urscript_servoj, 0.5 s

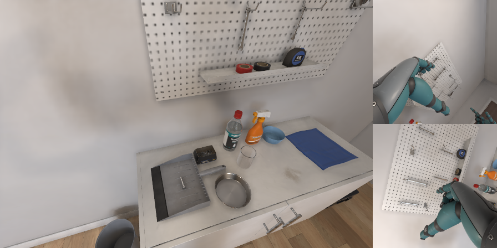R joints 56 100 36 119 -79 88 -34, 252 -285 730, 79 59 17, 61 -72 -32, 71, tips 15 -12 123, 15 105 124, 6 43 76, -10 40 67, -22 39 61. L joints 57 41 16 128 -91 61 -88, 323 136 695, 2 -99 17, -92 -8 -39, 96, tips 15 12 123, 21 -106 124, 4 -106 125, -13 -107 122, -28 -104 102. Torso joints 810. Head -16 41. Camera 133 -24 659, 72 -21 -66, -28 -96 0
servoj([0.9781, 1.7501, 0.6198, 2.0845, -1.3710, 1.5401, -0.5909]) # right
rq_move(65) # right
set_thumb([0.015, -0.012, 0.123]) # right
set_index([0.015, 0.105, 0.124]) # right
set_middle([0.006, 0.043, 0.076]) # right
set_ring([-0.010, 0.040, 0.067]) # right
set_little([-0.022, 0.039, 0.061]) # right
servoj([0.9958, 0.7198, 0.2775, 2.2357, -1.5953, 1.0669, -1.5349]) # left
rq_move(0) # left
set_thumb([0.015, 0.012, 0.123]) # left
set_index([0.021, -0.106, 0.124]) # left
set_middle([0.004, -0.106, 0.125]) # left
set_ring([-0.013, -0.107, 0.122]) # left
set_little([-0.028, -0.104, 0.102]) # left
set_torso([0.810])
set_head([-0.2790, 0.7180])

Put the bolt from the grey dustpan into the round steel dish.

servoj([0.9294, 1.6509, 0.5641, 2.1469, -1.3401, 1.4906, -0.4539]) # right
rq_move(144) # right
set_thumb([0.015, 0.008, 0.118]) # right
set_index([0.015, 0.081, 0.111]) # right
set_middle([0.006, 0.044, 0.074]) # right
set_ring([-0.010, 0.040, 0.066]) # right
set_little([-0.021, 0.039, 0.060]) # right
